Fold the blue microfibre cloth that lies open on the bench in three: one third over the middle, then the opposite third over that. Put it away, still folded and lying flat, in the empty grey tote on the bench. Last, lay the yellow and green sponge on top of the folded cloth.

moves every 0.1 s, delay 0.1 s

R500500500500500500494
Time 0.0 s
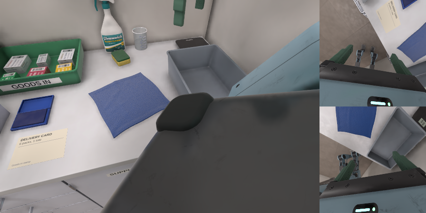C549 R517535351500600500553500584110e589498329 L421548279500600500553500585110e409506203

R496506498500499500500
R489514494500498500487
R481524490500496500500
R474534486500494500489
R470539484500494500500
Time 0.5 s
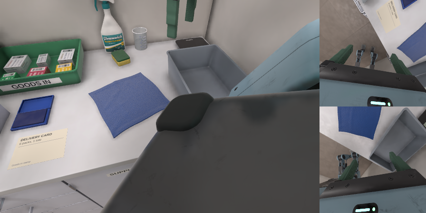C549 R511543348501600500550500587086e586498331 L421548279500600500553500585110e409506203

R469540484500494501489
R469540483499494501500
R468540483499494501489
R468540484500493501500
R469540484500493501489
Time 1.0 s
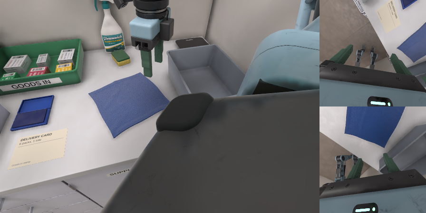C549 R493566339501600500539500592060e570495339 L421548279500600500553500585110e409506203

R469540484500494501500
R468540484500494501489e448495504
R468540485500494501500e448505507
R469540485500493501494e453522514
R471539486500494501500e460532517
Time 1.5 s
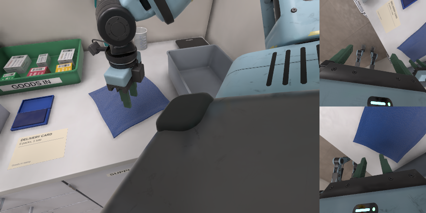C549 R475588331501600500527500596032e543494344 L421548279500600500553500585110e409506203

R474536488500496501500e464532513
R479534490e470530510
R483531492500499501500e477531509
R489522496e486524506
R495510499e495511503
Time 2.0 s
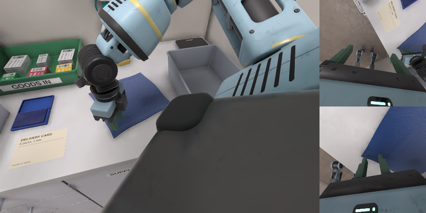C549 R464607325501600500521500598032e525511351 L421548279500600500553500585110e409506203

hold
hold
hold
R499504498
R499507495e495508501
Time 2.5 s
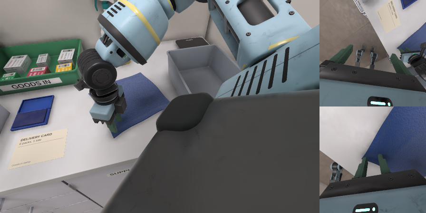C549 R463609325500600500521500598032e523513352 L421548279500600500553500585110e409506203

R499509493e494512502
R498509494e495510502
Re497506501
hold
R500501500
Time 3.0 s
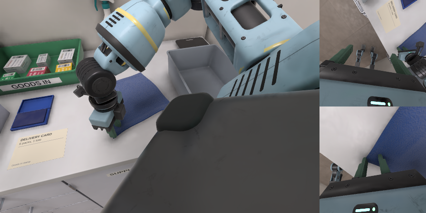C549 R462612322500600500521500598032e521517353 L421548279500600500553500585110e409506203

hold
hold
hold
hold
R500502500
R500503500
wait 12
R500503500
hold
hold
hold
hold
R500503501499500499492
R501503503499500499490
R501503504500500500490
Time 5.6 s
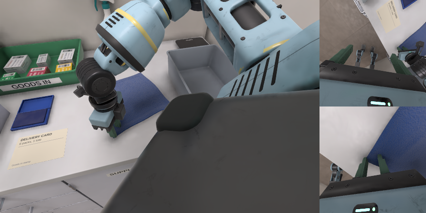C549 R462612323501600500521500598023e521518353 L421548279500600500553500585110e409506203

R501503504500500500490
R501503504500500500490
R502503505500500500494
R502503505
R502503505
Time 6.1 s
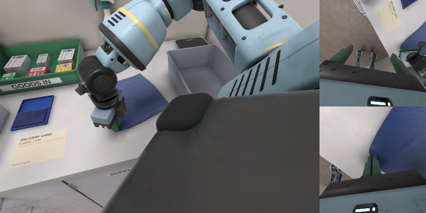C549 R462612325500600500521500598002e522518353 L421548279500600500553500585110e409506203

hold
hold
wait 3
R501502501
R501497502
R501490506499500499500
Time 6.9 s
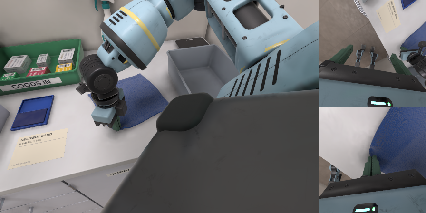C549 R463612325500600500521500598002e523518354 L421548279500600500553500585110e409506203

R501476517493499495500
R499465529487497491495
R493471537486494491500
R492488525491496495500
R496499508
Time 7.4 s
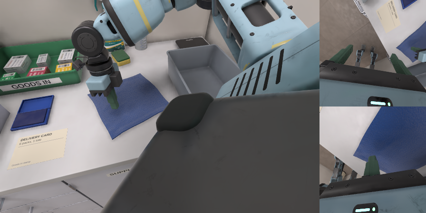C549 R461599338511598482517516597000e528518354 L421548279500600500553500585110e409506203

hold
R500500499500500500510
R500501494502501501509
R500503487505501503517
R500505477507502505500
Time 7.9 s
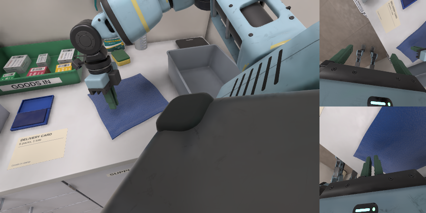C549 R461600338511598482517516597009e527518354 L421548279500600500553500585110e409506203

R499507470509503506517
R499511472510503506500
R499515477508502505500
R500512485505501503500
R500505494
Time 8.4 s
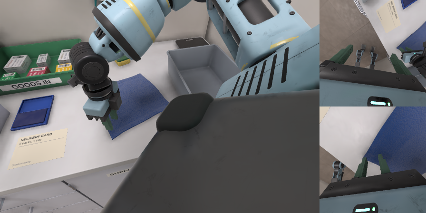C549 R460606324501600499521500598032e523513352 L421548279500600500553500585110e409506203

hold
hold
R503505497
R505511493499501500500e500511504
R505513491e500517506
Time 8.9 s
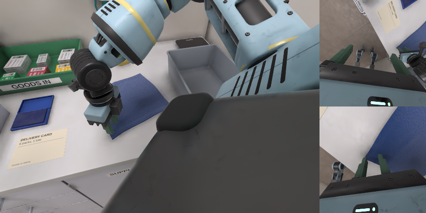C549 R461607322500600500521500598032e521513351 L421548279500600500553500585110e409506203

R504511492e499512504
R503507495
hold
hold
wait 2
R499501500500499500500
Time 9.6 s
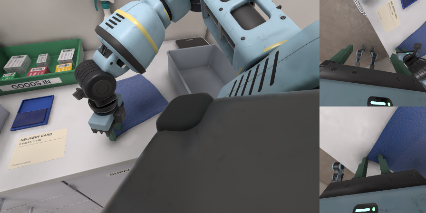C549 R462612319500600500522500598032e521518353 L421548279500600500553500585110e409506203

R499502500
R499503500
R500503500
R500503500
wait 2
R500503501500500501490
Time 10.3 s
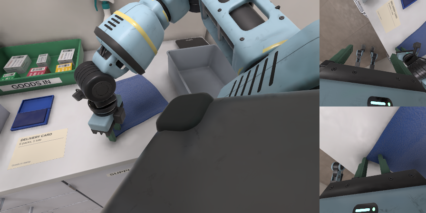C549 R462612319500600500521500598032e520518353 L421548279500600500553500585110e409506203

R501503503500500501490
R502503504500500500490
R502503504500501499490
R501503504499501500492
R501503504499500500494
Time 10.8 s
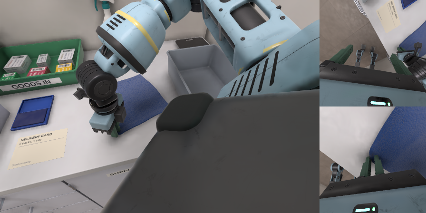C549 R462613320499600501522500598012e521518353 L421548279500600500553500585110e409506203

R502503505
R501503505
hold
R501503502
hold
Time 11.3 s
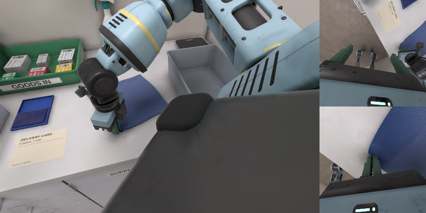C549 R462612322499600500521500598004e522519354 L421548279500600500553500585110e409506203

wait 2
R501502501
R501497502
R501490506499500499500
R501476517493498495500
R499465529487497491500
R492471539486495491500
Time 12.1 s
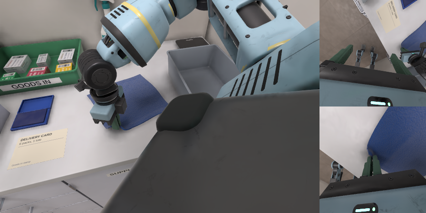C549 R463609324501600498521502598004e526518354 L421548279500600500553500585110e409506203

R485483544488493493500
R481489545488491494500
R472499535490486497500
R461511521491479502500
R461517508492475505500
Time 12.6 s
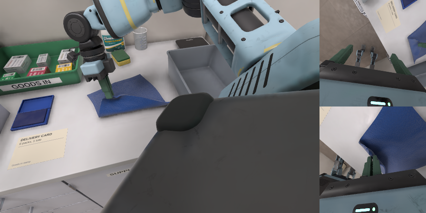C549 R457597346516595473510525596004e519523354 L421548279500600500553500585110e409506203

R476518496494473507500
R491514490496476508500
R499507494498486505500
R500502499
hold
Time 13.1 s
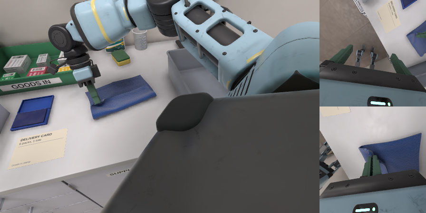C549 R443604347519593469465536586004e506531350 L421548279500600500553500585110e409506203

hold
hold
R502503500496493501500
R504506501492485503500
R504508501491482503500
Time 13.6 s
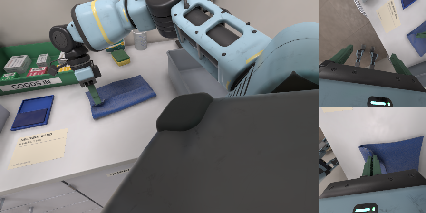C549 R444605347520593468460538584004e506532350 L421548279500600500553500585110e409506203

R504507501492483503510
R501504501495490502500
R498499502499497501523
R494497503e495505498
R492495505e494506497
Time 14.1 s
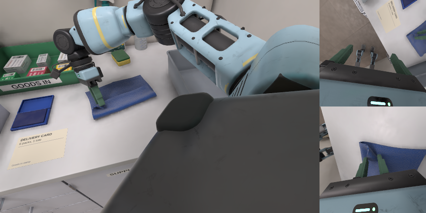C549 R445607348523590463441544568028e504536350 L421548279500600500553500585110e409506203

R494492504e495501497
R497487503500500499504e498498498
R499483506501503500500
R503483511503506500500
R509487519506511501500
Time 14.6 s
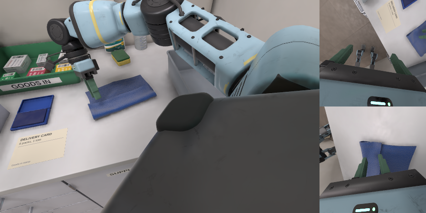C549 R443600351522590463443543570032e503536349 L421548279500600500553500585110e409506203

R516496525508516501500
R519501530509519502500
R520503531510520502500
R521503531511520501500
R521502531511520501500
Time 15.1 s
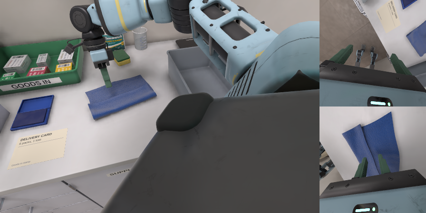C549 R452599366510596474469528591032e517531355 L421548279500600500553500585110e409506203

R521502532510520502500
R521502532510520502500
R521502532510520501500
R521503531510519501500
R521505528509516501500
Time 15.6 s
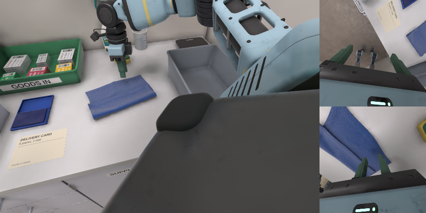C549 R465600383501600491507508599032e532528358 L421548279500600500553500585110e409506203

R521508524507512501500
R521512520504507500500
R519514515501503500500
R512510508
hold
